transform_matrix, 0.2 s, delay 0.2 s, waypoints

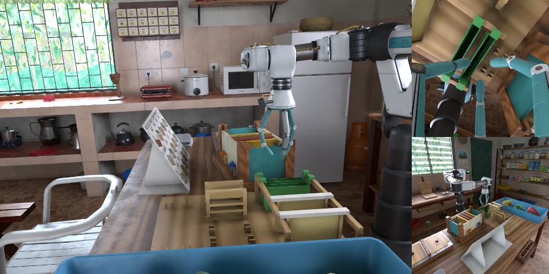R 460 -96 183, 1 0 -100, -29 -96 -1, 38, tips 0 -26 200, 22 13 200, -22 13 199. Base. Camera 1018 672 496, -36 -90 -26, -92 38 -4
matrix: 0.956 -0.292 0.009 0.460 -0.292 -0.956 0.004 -0.096 0.007 -0.006 -1.000 0.183; gripper: 0.038; thumb: 0.000 -0.026 0.200; index: 0.022 0.013 0.200; middle: -0.022 0.013 0.199
base: 0.000 0.000 0.000

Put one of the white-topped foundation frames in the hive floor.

matrix: 0.955 -0.295 0.011 0.493 -0.295 -0.955 0.010 0.022 0.008 -0.012 -1.000 0.171; gripper: 0.039; middle: -0.022 0.013 0.200
